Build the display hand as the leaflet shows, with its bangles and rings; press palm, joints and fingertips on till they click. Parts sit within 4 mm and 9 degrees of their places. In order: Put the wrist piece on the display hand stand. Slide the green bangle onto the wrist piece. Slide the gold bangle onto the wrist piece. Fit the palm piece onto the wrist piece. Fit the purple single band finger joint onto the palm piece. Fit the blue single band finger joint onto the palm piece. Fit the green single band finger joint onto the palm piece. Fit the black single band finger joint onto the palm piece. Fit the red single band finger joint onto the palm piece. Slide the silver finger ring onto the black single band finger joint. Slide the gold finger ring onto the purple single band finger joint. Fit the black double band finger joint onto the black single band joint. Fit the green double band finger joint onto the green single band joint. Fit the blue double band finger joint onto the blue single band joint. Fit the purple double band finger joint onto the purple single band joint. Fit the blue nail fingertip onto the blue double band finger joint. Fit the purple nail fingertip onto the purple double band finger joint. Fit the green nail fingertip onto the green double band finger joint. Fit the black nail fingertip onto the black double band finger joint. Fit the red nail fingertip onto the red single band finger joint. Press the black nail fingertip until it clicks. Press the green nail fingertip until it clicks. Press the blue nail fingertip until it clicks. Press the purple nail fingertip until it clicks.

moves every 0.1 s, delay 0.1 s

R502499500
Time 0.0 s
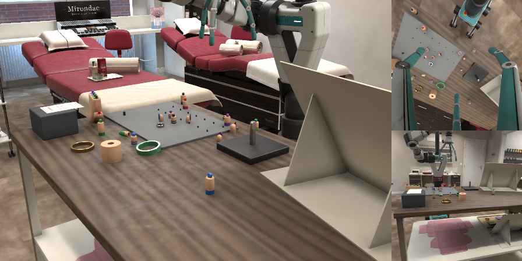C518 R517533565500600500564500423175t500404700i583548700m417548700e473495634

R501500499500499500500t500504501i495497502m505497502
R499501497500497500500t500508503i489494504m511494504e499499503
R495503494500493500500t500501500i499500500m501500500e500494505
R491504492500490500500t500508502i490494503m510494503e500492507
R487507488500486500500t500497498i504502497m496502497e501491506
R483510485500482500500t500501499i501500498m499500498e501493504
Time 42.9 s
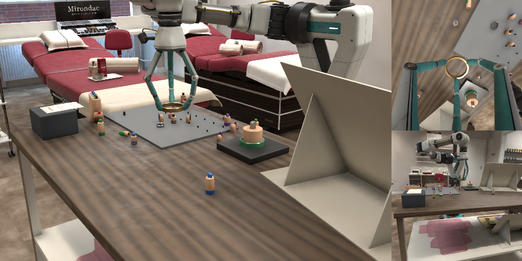C518 R488570517500600500581500558058t500465699i530518699m469518699e476512604

R565497494
R562498494
R559499494
R554499495
R550498495
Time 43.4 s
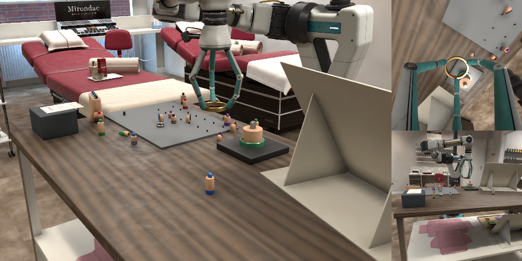C518 R515570515500600500581500558058t500465699i530518699m469518699e479510594

R546498496
R542500496
R533507497
R524515498
R513521500
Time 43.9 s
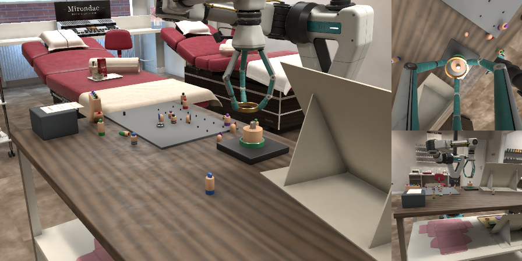C518 R533571514500600500581500558058t500465699i530518699m469518699e482509585

R507522500
R503519500
R502516500
R502511500
R501507500
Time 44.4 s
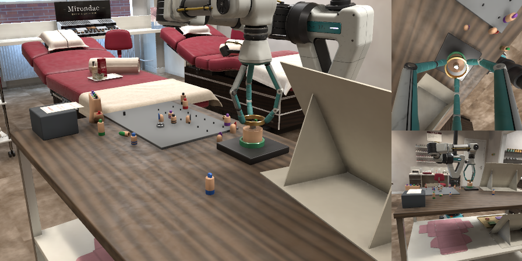C518 R536580514501600500581499558058t500465699i530518699m469518699e482514584

hold
R501501500
hold
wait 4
R500499500
hold
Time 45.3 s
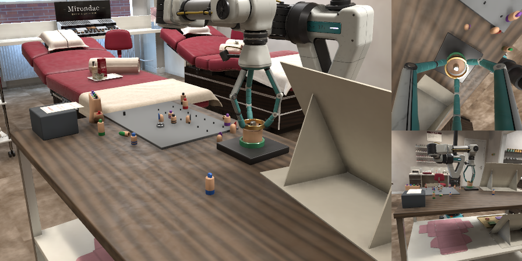C518 R535582514501600500581500558058t500465699i530518699m469518699e482515584

hold
hold
R502500499
R502502498
R502504498
R502506498
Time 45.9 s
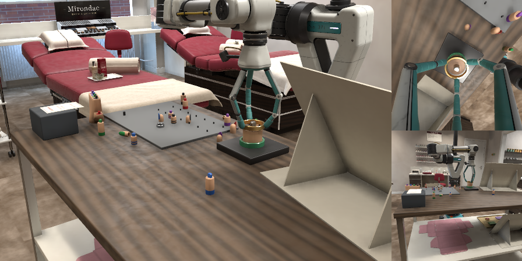C518 R535583513501600500581500558058t500465699i530518699m469518699e482515584

R502508499
R502510500
R502511501
R501511501
R501510500
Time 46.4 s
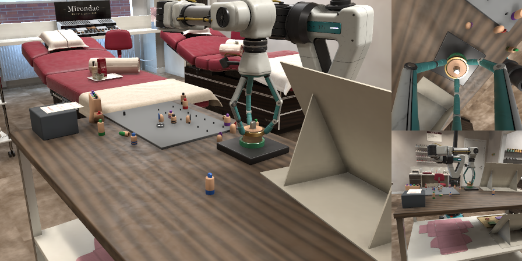C518 R535587513501600500581500558058t500465699i530518699m469518699e481518584

R501508499
R501506499
R501504499
R501503500
hold
